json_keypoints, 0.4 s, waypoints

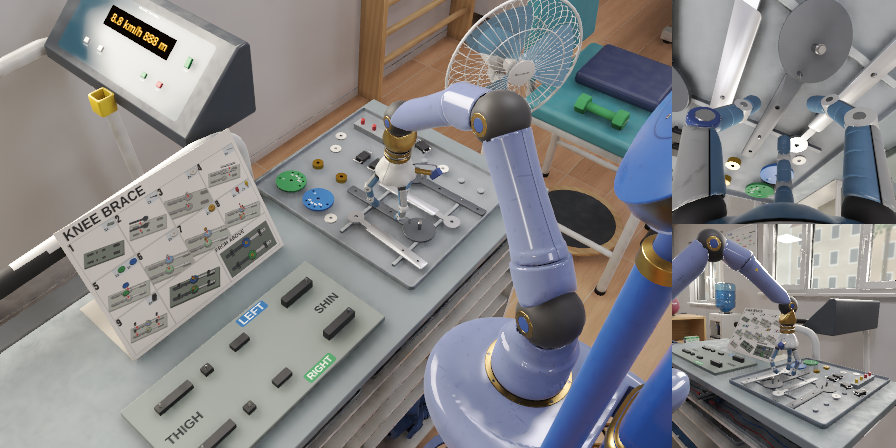R 525 -198 53, 0 0 -100, 3 100 0, 60, tips 0 -38 147, 33 19 146, -33 19 146. Base. Camera -87 742 1138, 44 -53 -72, -76 -65 1
{"arm": {"points": [524.4, -198.5, 173.1, 523.9, -238.3, 53.1, 526.0, -158.7, 53.1], "thumb": [0.0, -38.2, 146.7], "index": [32.5, 18.9, 146.4], "middle": [-32.7, 18.9, 146.4]}, "base": [0.0, 0.0, 0.000]}

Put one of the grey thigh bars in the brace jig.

{"arm": {"points": [524.1, -198.1, 136.7, 523.6, -238.3, 16.8, 525.7, -158.0, 16.7], "thumb": [0.0, -38.4, 146.8], "index": [32.5, 18.7, 146.3], "middle": [-32.6, 18.7, 146.3]}, "base": [0.0, 0.2, 0.000]}
